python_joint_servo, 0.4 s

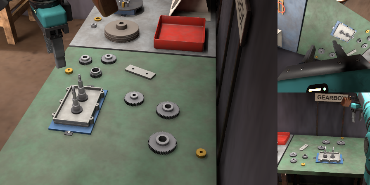R joints 36 -2 80 0 102 -36, 506 -328 1164, 0 0 -100, 0 100 0, 58. Camera 379 -986 1563, 35 70 -62, 89 -46 -1
arm.servo_j([0.634, -0.036, 1.405, 0.000, 1.775, -0.633])
arm.gripper.move(0.058)

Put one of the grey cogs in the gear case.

arm.servo_j([0.601, 0.052, 1.439, 0.001, 1.651, -0.601])
